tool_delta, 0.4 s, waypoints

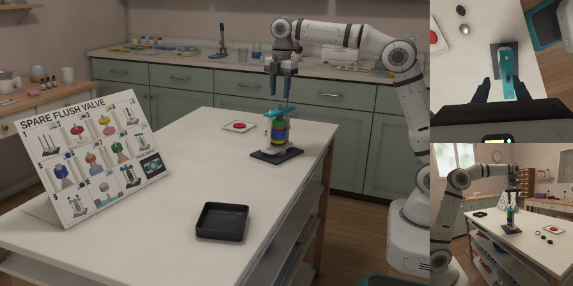R 227 373 1475, 0 100 0, 71 0 -70, 46. Base. Camera 597, 0 35 93, 100 0 0

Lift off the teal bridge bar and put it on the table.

R483515525500499500500 B500500499
